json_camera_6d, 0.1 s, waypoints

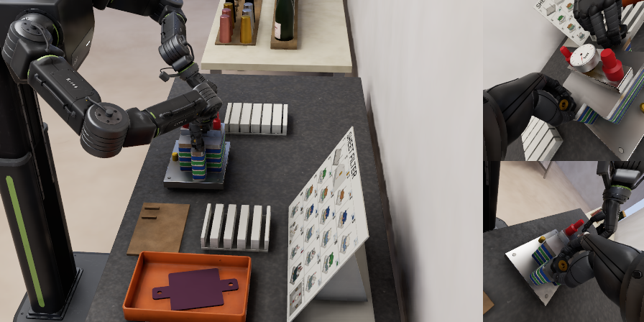R -121 -51 1755, 1 84 55, -20 -54 82, 26, tips 11 21 104, 20 59 104, 7 59 105, -8 34 51, -18 33 46. L -108 -143 1892, 1 83 56, -91 -22 35, 26, tips 13 -21 105, 20 -59 105, 4 -59 105, -8 -34 52, -18 -33 47. Base. Camera 1882, -1 -83 -56
{"right": {"position": [-0.121, -0.051, 1.755], "rotation": [-0.980, 0.119, -0.159, -0.199, -0.536, 0.820], "gripper": 0.026, "thumb": [0.011, 0.021, 0.104], "index": [0.020, 0.059, 0.104], "middle": [0.007, 0.059, 0.105], "ring": [-0.008, 0.034, 0.051], "little": [-0.018, 0.033, 0.046]}, "left": {"position": [-0.108, -0.143, 1.892], "rotation": [-0.411, 0.517, -0.751, -0.912, -0.222, 0.346], "gripper": 0.026, "thumb": [0.013, -0.021, 0.105], "index": [0.020, -0.059, 0.105], "middle": [0.004, -0.059, 0.105], "ring": [-0.008, -0.034, 0.052], "little": [-0.018, -0.033, 0.047]}, "base": [0.000, 0.000, 0.000]}

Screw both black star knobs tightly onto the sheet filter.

{"right": {"position": [-0.122, -0.051, 1.756], "rotation": [-0.740, -0.366, 0.565, 0.673, -0.411, 0.615], "gripper": 0.010, "thumb": [0.018, 0.055, 0.090], "index": [0.018, 0.042, 0.099], "middle": [0.005, 0.041, 0.098], "ring": [-0.008, 0.034, 0.048], "little": [-0.018, 0.034, 0.044]}, "left": {"position": [-0.108, -0.143, 1.893], "rotation": [-0.978, 0.123, -0.169, -0.209, -0.543, 0.813], "gripper": 0.012, "thumb": [0.016, -0.054, 0.089], "index": [0.018, -0.039, 0.098], "middle": [0.004, -0.042, 0.098], "ring": [-0.008, -0.034, 0.049], "little": [-0.018, -0.033, 0.044]}, "base": [0.001, 0.000, 0.000]}
